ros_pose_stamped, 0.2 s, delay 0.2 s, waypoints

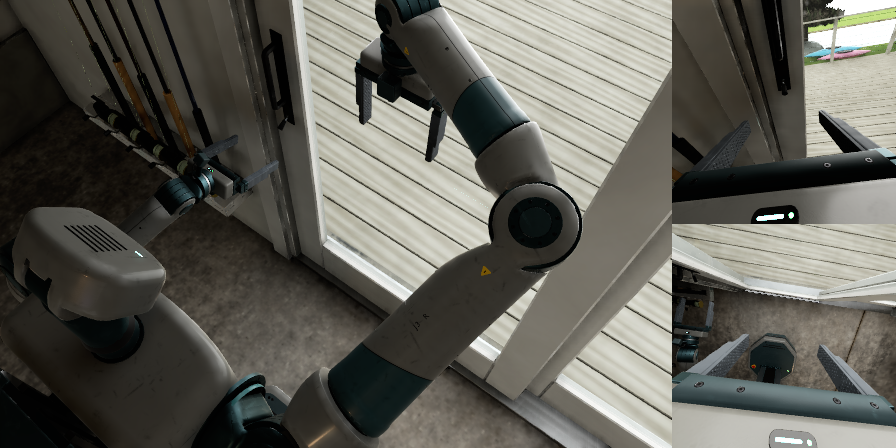R 599 -51 1216, 0 0 -100, 0 -100 0, 128. L 609 383 821, 94 1 -34, 1 -100 0, 127. Camera 37 -401 2007, 38 35 -85, 62 -78 -4
right_pose: {position: {x: 0.5986, y: -0.0509, z: 1.2162}, orientation: {x: 1.000, y: 0.000, z: -0.001, w: 0.001}}
right_gripper: {position: 0.1280}
left_pose: {position: {x: 0.6087, y: 0.3825, z: 0.8214}, orientation: {x: -0.819, y: -0.002, z: -0.574, w: 0.003}}
left_gripper: {position: 0.1273}

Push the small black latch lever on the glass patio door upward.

right_pose: {position: {x: 0.5987, y: -0.0509, z: 1.2162}, orientation: {x: 1.000, y: 0.000, z: -0.001, w: 0.001}}
left_pose: {position: {x: 0.6554, y: 0.3770, z: 0.8053}, orientation: {x: -0.821, y: -0.003, z: -0.571, w: 0.001}}
left_gripper: {position: 0.0419}
